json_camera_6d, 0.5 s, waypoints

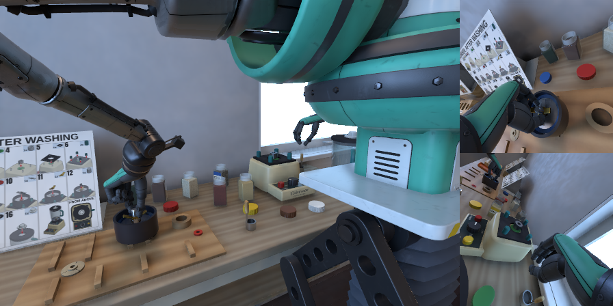R 311 -47 958, -23 94 25, -97 -24 0, 10, tips 15 35 124, 21 59 125, 4 60 125, -12 60 122, -27 62 109. L -242 145 571, 2 97 23, 83 11 -55, 10, tips 15 -29 124, 16 -65 125, 6 -43 69, -10 -40 59, -22 -41 54. Base. Camera 343, -3 -97 -24
{"right": {"position": [0.311, -0.047, 0.958], "rotation": [-0.061, 0.241, -0.969, -0.970, -0.242, 0.001], "gripper": 0.010, "thumb": [0.015, 0.035, 0.124], "index": [0.021, 0.059, 0.125], "middle": [0.004, 0.060, 0.125], "ring": [-0.012, 0.060, 0.122], "little": [-0.027, 0.062, 0.109]}, "left": {"position": [-0.242, 0.145, 0.571], "rotation": [0.565, -0.203, 0.800, 0.825, 0.111, -0.554], "gripper": 0.010, "thumb": [0.015, -0.029, 0.124], "index": [0.016, -0.065, 0.125], "middle": [0.006, -0.043, 0.069], "ring": [-0.010, -0.040, 0.059], "little": [-0.022, -0.041, 0.054]}, "base": [0.000, 0.000, 0.000]}

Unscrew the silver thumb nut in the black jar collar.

{"right": {"position": [0.311, -0.046, 0.958], "rotation": [-0.061, 0.241, -0.969, -0.971, -0.241, 0.002], "gripper": 0.010, "thumb": [0.015, 0.035, 0.124], "index": [0.021, 0.059, 0.125], "middle": [0.004, 0.059, 0.125], "ring": [-0.012, 0.060, 0.122], "little": [-0.027, 0.061, 0.109]}, "left": {"position": [-0.243, 0.146, 0.569], "rotation": [0.938, -0.103, 0.332, 0.346, 0.210, -0.914], "gripper": 0.011, "thumb": [0.015, -0.028, 0.125], "index": [0.015, -0.065, 0.125], "middle": [0.006, -0.043, 0.073], "ring": [-0.010, -0.040, 0.064], "little": [-0.021, -0.039, 0.059]}, "base": [0.000, 0.000, 0.000]}
